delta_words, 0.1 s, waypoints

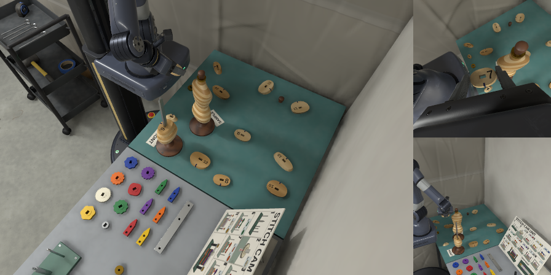R -101 696 707, 46 76 45, 70 0 -71, 61. Base. Camera 986, 1 85 53, 100 -1 0

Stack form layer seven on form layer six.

R left 22 up 32 near 89 tipaway 2 cw 43 tipright 3 close 3 B500500499
